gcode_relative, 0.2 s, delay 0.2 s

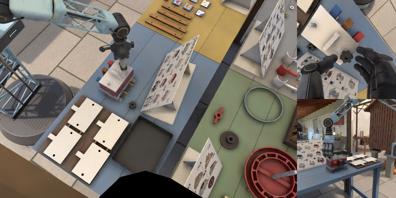R 696 314 152, 0 0 -100, -61 80 0, 53, tips 0 -39 176, 30 36 178, 0 37 178, -30 36 178. Base. Camera 1105 -264 1222, -16 38 -91, 89 45 3

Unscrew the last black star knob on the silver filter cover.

G91 G1 X-0.6 Y0.0 Z-0.6 A0.1 B-0.1 C-20.6 S52.3
